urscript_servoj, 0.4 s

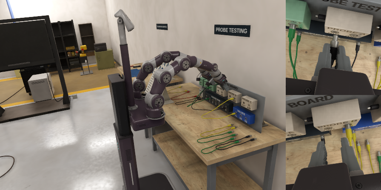R joints -10 27 30 57 -9 33 16, 663 -103 278, 55 1 -84, 1 -100 0, 28. L joints -15 32 21 62 -15 34 25, 660 63 277, 55 0 -84, 0 -100 0, 13. Torso joints 741. Base. Camera -319 -1397 867, 23 91 -35, 95 -28 -10
servoj([-0.1742, 0.4706, 0.5204, 0.9950, -0.1606, 0.5844, 0.2712]) # right
rq_move(178) # right
servoj([-0.2598, 0.5599, 0.3589, 1.0837, -0.2568, 0.5906, 0.4379]) # left
rq_move(219) # left
set_torso([0.741])
set_base([0.000, 0.000, 0.0000])

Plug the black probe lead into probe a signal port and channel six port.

servoj([-0.1743, 0.4703, 0.5208, 0.9952, -0.1613, 0.5839, 0.2723]) # right
servoj([-0.2600, 0.6366, 0.4058, 1.0649, -0.3049, 0.4913, 0.4941]) # left
rq_move(254) # left
set_base([0.000, 0.000, 0.0001])
